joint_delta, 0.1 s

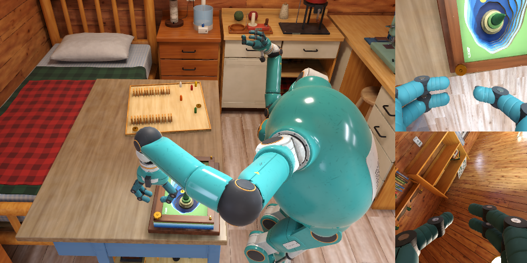R joints 45 24 67 114 -56 83 96, 380 -382 1189, 40 73 56, -88 12 47, 20, tips 0 -20 145, 12 18 147, -12 18 147. L joints 82 117 -55 117 -68 86 -143, 371 439 983, -1 0 -100, -98 -21 1, 28, tips 0 24 129, 12 -22 130, -12 -22 131. Torso joints 414. Base. Camera -21 974 1765, 34 -71 -62, -90 -43 0

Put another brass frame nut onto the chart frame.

R500501501497501501499501i500500500m500501500 L501498502501499502503501t500501500i500499500m500500500 B501497502
